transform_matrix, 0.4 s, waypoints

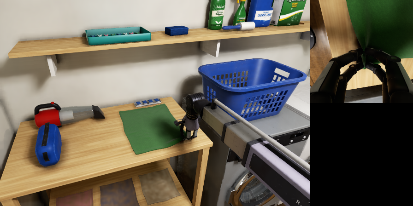R 786 42 19, 16 1 -99, 99 1 16, 1, tips 18 -3 146, 18 14 145, -18 16 146, -18 -1 145. Camera 4 501 734, 82 -29 -49, -33 -94 0
matrix: -0.013 0.987 0.161 0.786 1.000 0.012 0.007 0.042 0.005 0.161 -0.987 0.019; gripper: 0.001; thumb: 0.018 -0.003 0.146; index: 0.018 0.014 0.145; middle: -0.018 0.016 0.146; ring: -0.018 -0.001 0.145

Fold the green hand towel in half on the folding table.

matrix: -0.014 0.894 0.447 0.800 1.000 0.008 0.015 0.043 0.010 0.447 -0.894 0.042; gripper: 0.000; thumb: 0.019 0.023 0.128; index: 0.018 -0.023 0.122; middle: -0.018 -0.023 0.122; ring: -0.018 0.035 0.118
